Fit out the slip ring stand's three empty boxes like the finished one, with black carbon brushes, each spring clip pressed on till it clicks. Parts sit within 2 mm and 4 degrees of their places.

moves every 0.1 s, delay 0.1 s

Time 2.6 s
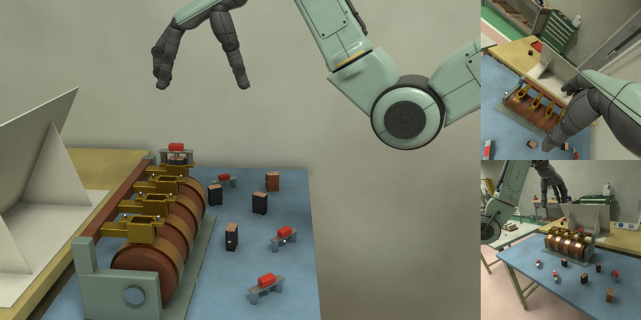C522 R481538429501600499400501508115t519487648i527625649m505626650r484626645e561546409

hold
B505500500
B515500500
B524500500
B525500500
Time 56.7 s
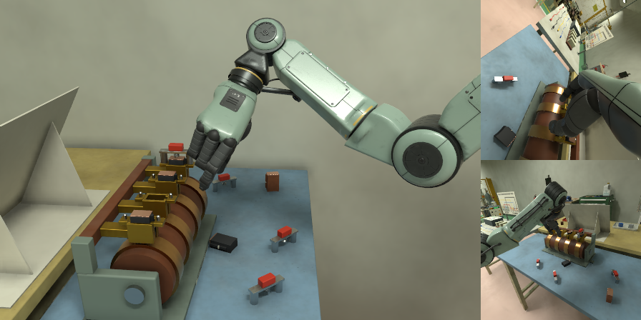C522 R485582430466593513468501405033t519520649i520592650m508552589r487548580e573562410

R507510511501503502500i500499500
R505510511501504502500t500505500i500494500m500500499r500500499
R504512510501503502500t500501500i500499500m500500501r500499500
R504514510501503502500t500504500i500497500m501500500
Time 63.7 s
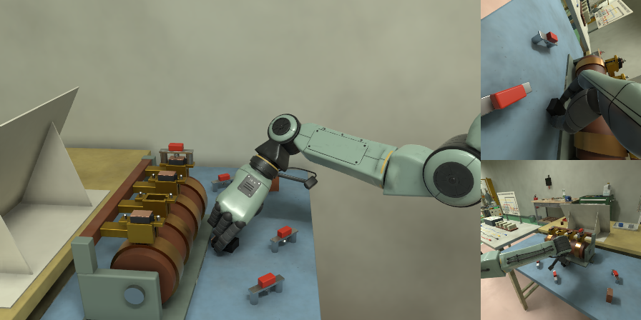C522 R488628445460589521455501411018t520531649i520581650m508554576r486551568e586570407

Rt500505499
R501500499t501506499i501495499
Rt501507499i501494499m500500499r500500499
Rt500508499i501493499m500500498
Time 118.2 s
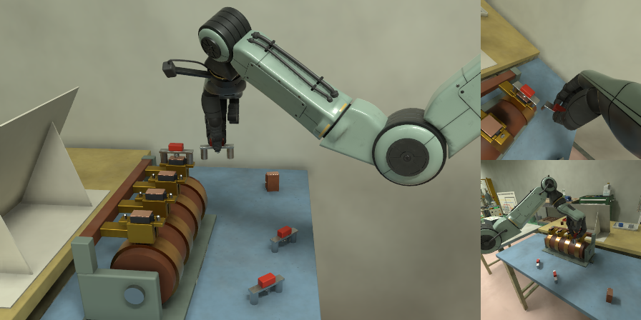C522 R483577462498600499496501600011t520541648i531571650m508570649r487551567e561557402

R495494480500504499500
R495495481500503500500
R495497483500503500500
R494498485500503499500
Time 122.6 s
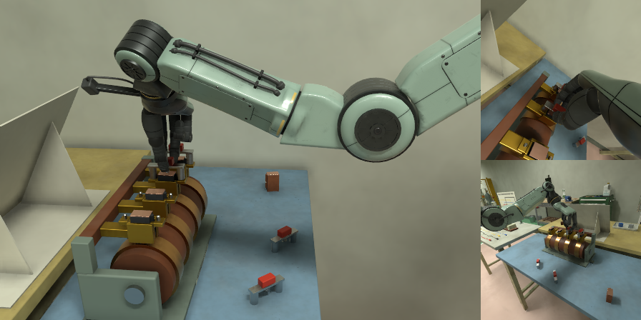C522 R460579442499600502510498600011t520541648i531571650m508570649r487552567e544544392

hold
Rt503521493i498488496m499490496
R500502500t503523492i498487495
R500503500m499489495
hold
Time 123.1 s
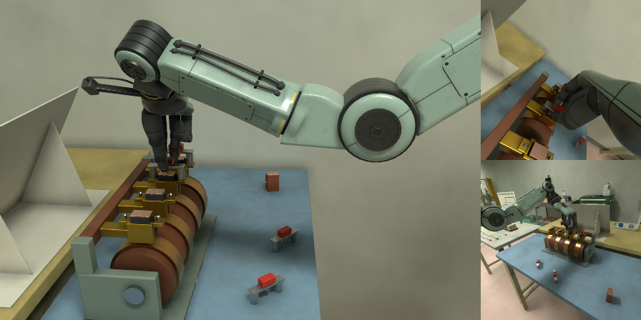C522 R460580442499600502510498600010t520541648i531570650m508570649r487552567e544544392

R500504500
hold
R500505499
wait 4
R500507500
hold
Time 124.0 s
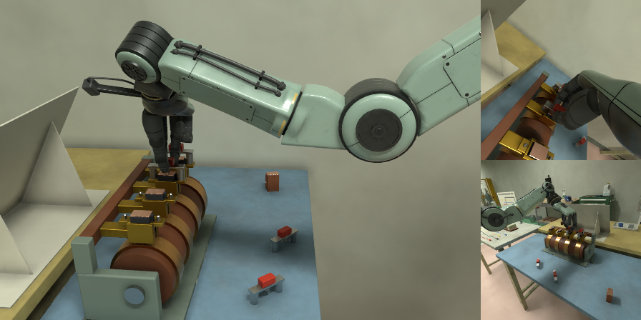C522 R460580442498600502510498600010t520541648i531570650m508570649r487552567e544544392

R500508499
R500509499
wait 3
R500507499
R500504500
R499502500
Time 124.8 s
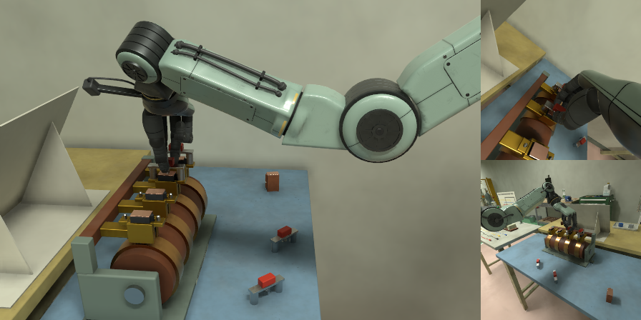C522 R460580442498600502510498599010t520541648i531570650m508570649r487552567e544544392

R500501499
R500500499
R500499500
R500498499
R499497499
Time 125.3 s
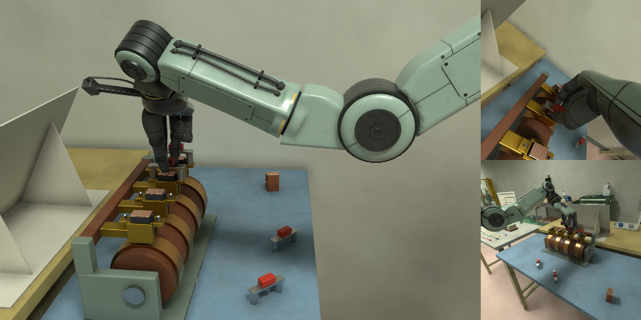C522 R460580442499600502510498600010t520541648i531570650m508570649r487552567e544544392

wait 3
Rt501512497i499493498m500495498
Rt501500500i500499500m500499500
Rt500499500i500501500m500501500
hold
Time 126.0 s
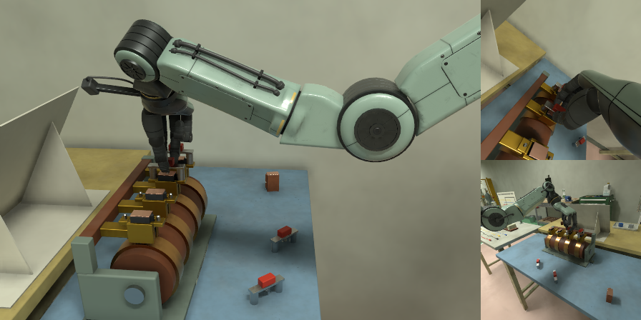C522 R460579442499600502510498600012t520540648i531571650m508571650r487552567e544543392

Rt500500499i500501499m500501499
Rt500499499
Rt500495500i500505500m500505500r500500501
Rt500492501i499509500m500509500r500498505
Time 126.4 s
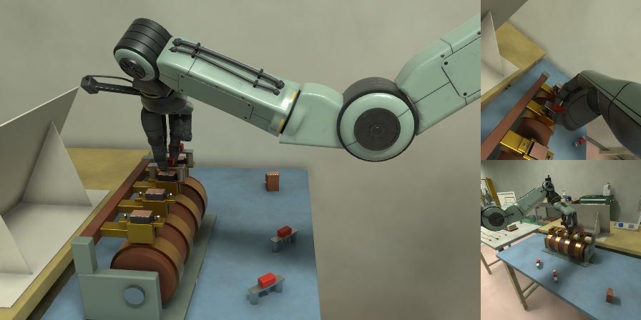C522 R460579442499600502510498600015t520539648i531573650m508573650r487552567e544543392

R501500500t500494501r500497508
Ri500504500m500504500r500497508
Rr500499506
Ri500499500r500500504
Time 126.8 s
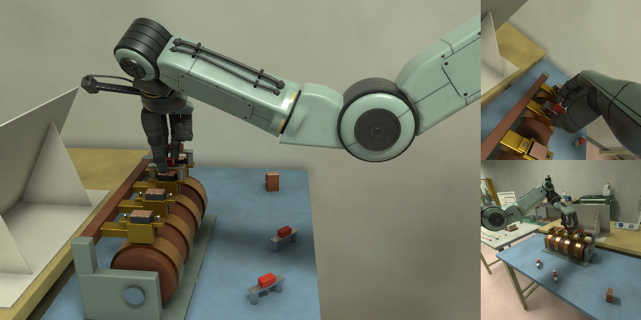C522 R460579442499600502509498600030t520532649i530582650m508581650r487549575e544543392

Rr500500503
hold
hold
R501494500
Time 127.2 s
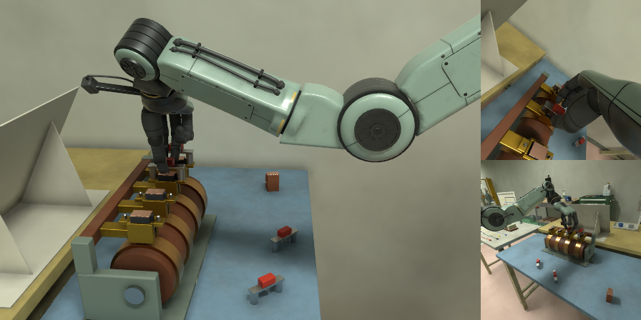C522 R460579442499600502510498600030t520532649i531581650m508581650r487548579e544543392

R502489500
R503486500
R505486500499500499500
R511492500499498499500
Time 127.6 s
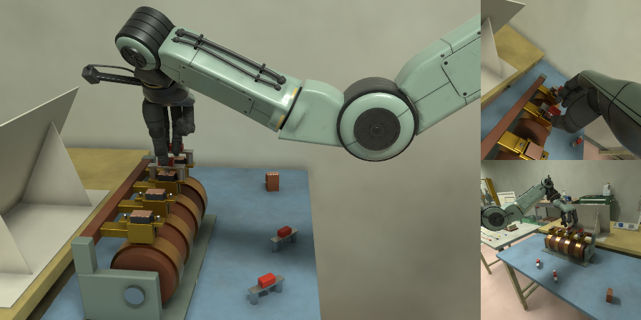C522 R461575442499600502510498600030t520532649i531581650m508581650r487548579e544543392

R518498500499495500500
R526503499498492500500
R531503500498489500500
R534504501499488500500
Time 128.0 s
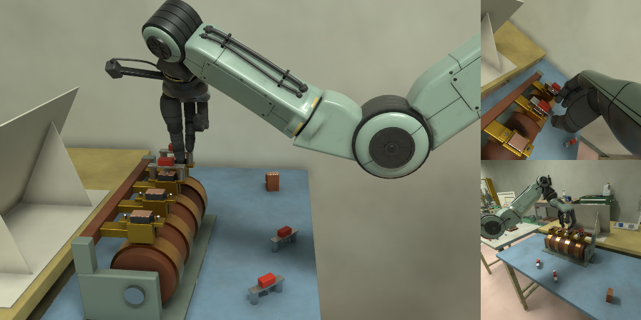C522 R470573442499600500500500600030t520532649i530581650m508581650r487548579e550550393

R534505500499488500500
R531506501500488499500
R527507501500489499500
R526509501499490499500
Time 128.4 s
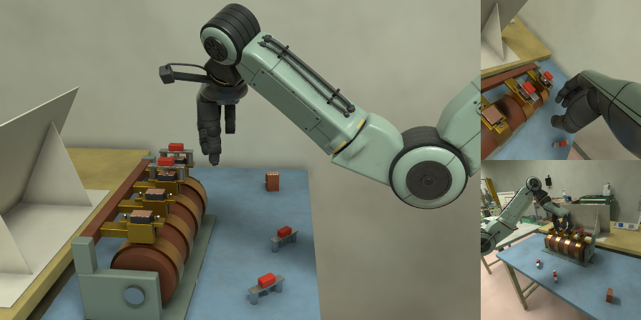C522 R484576442499600499481501598030t520532649i530581650m508581650r487548579e564562393

R526511503500490499500
R525514503500489500500
R525516503500489500500
R525518503500489500500
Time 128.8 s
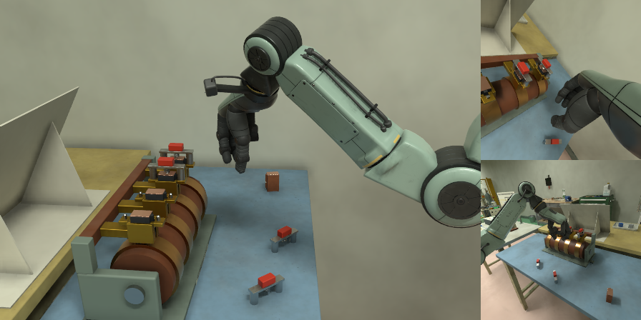C522 R495581443499600499465501594030t520532649i530581650m508581650r487548579e577569392

R524519503500489500500
R523521503500489500500
R522522503499490500500
R521523503499491500500
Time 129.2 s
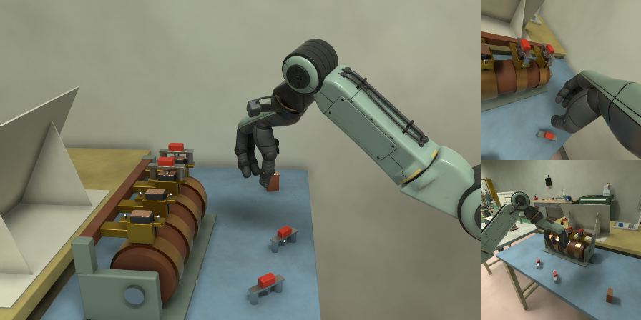C522 R506590445500600499450501586030t520532649i530581650m508581650r487548579e591575390

R519523503500491500500
R517524503500492500500
R516524502500494500500
R514524502500496500500
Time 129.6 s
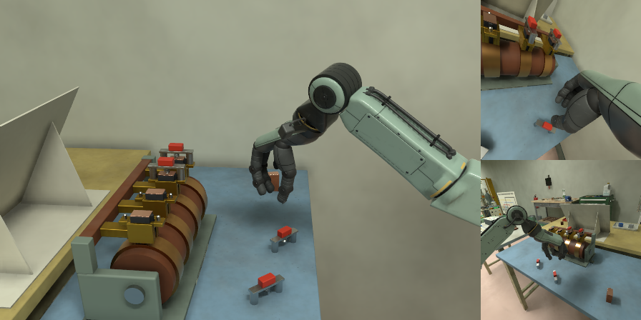C522 R514600446500600498439501579030t520532649i530581650m508581650r487548579e603578387

R511524502501496500500
R508522501501497500500
R506520500
R504516500500499500500
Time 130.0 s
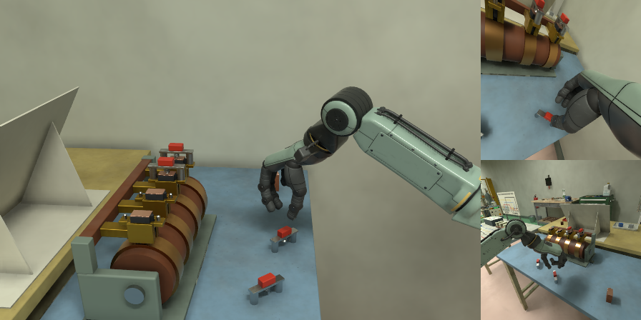C522 R518610447500600499435501576030t520532649i530581650m508581650r487548579e610580383

R503511500
R502505501
hold
hold
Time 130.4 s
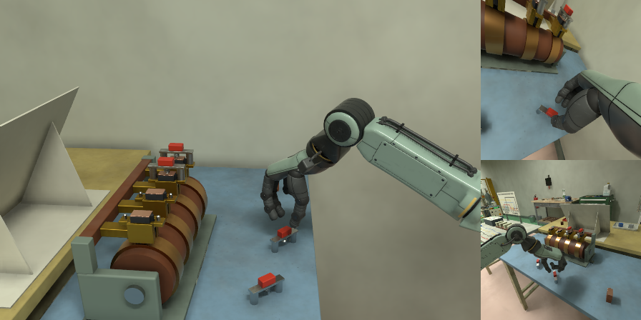C522 R520614447500600499434501575030t520532649i530581650m508581650r487548579e612580382

hold
R500500499
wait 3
R499502500
R499504500
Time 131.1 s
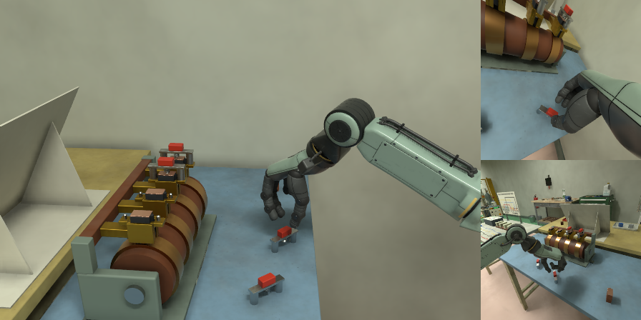C522 R520614447500600499434501575030t520532649i530581650m508581650r487548579e613580382

R499506500
R500508500
R500511500
R500513500
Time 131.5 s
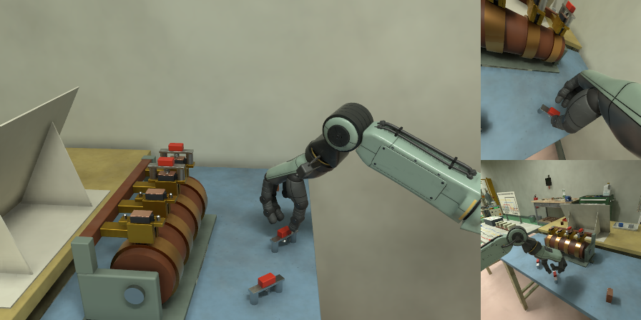C522 R519617447500600498434501575030t520532649i530581650m508581650r487548579e613580382

R500512500
R500509500
R500507500
R499504500
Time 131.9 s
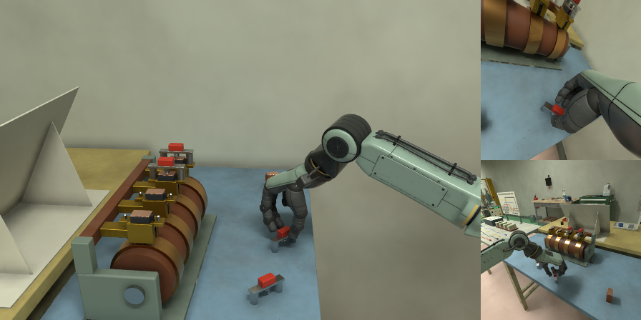C522 R519622447500600498434501575030t520532649i530581650m508581650r487548579e614580381

R500502500
hold
hold
hold
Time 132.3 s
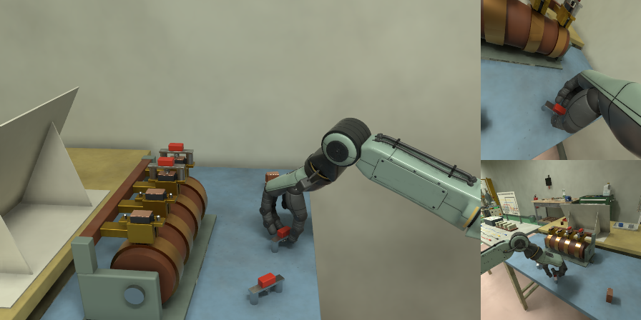C522 R519623447500600499434501575030t520532649i530581650m508581650r487548579e614580381

Rt500504500i500498500m500497500
Rt500505500i500496500m500495500
Rt500505500
Rt500504500i500496500m500495500
Rt500504500i500496500m500495500
Rt499504500i500496500m500495500
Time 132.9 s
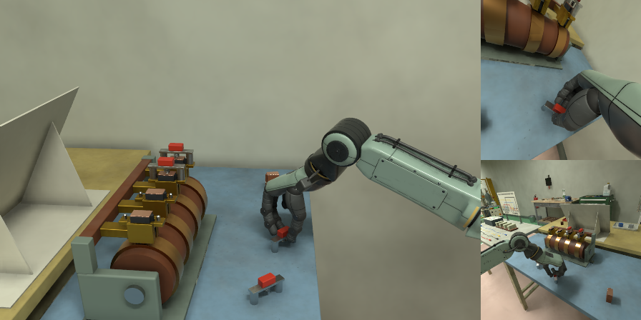C522 R519623447500600499434501575020t520537649i530577650m508576650r487548579e614580381

Rt499504500i500496500m500495500
Rt499500500i500496500m500498500
Ri500496501m500500499
Rt500503499i500501500m500498499
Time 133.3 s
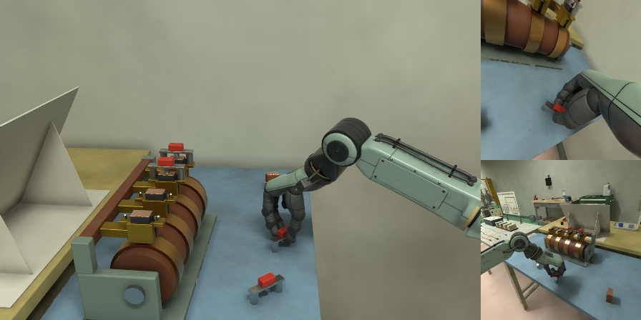C522 R519623447500600499434501575014t519539649i531572650m508572650r487548579e614580381

Rt501510498i500498499m499496499r500500499
Rt502517495i499495497m499492497r500500496
Rt502520494i499492497m499491496
Rr500500496
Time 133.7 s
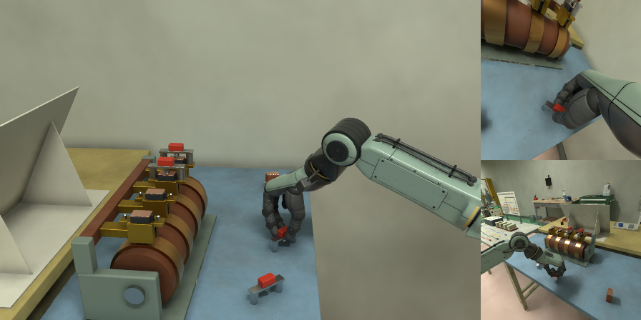C522 R519623447500600499434501575012t520541649i531572650m508571650r487548578e614580381

Rt501518494i498491497m500491496r500500497
Rr500500497
Rr500501497
hold
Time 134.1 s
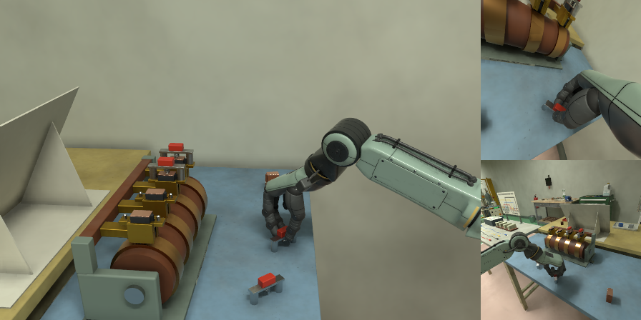C522 R519623447500600499434501575011t520541649i530572650m509571650r487549573e614580381

Rt501517494r500501497
hold
Ri499491497r500501497
hold
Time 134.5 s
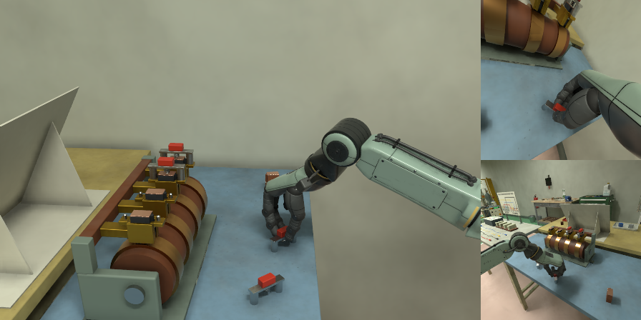C522 R519623447500600499434501575011t520541649i530572650m509571650r487550570e614580381

R500498500
R500497500r500501499
R500497500
R500496500
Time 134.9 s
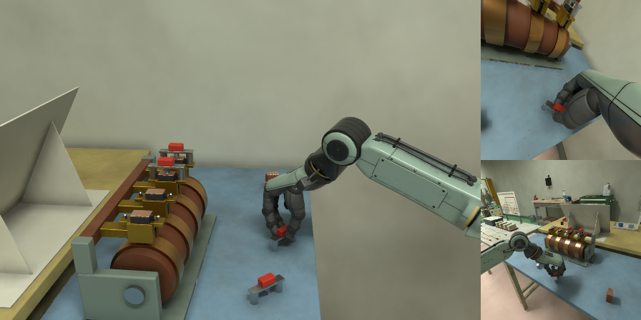C522 R519623447500600499434501575011t520541648i531572650m509571650r487551568e614580381

R500494500
R499491499
R499489499
R499486498
